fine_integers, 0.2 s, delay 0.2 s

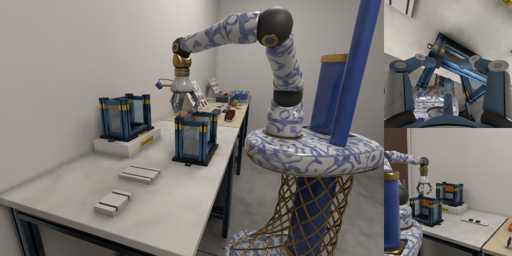R 482 -70 188, 1 1 -100, -52 -85 -1, 46, tips 0 -34 137, 26 15 133, -26 15 132. Base. Camera 603 699 355, -20 -94 -28, -98 20 1
48189,-7010,18757,-30154,8485,-55,4627,0,-3368,13676,2603,1474,13283,-2566,1517,13226,0,0,0

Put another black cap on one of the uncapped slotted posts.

47701,-9679,22310,-30207,8505,-20,4433,0,-3034,13316,2659,1542,13205,-2592,1466,13276,7,9,1
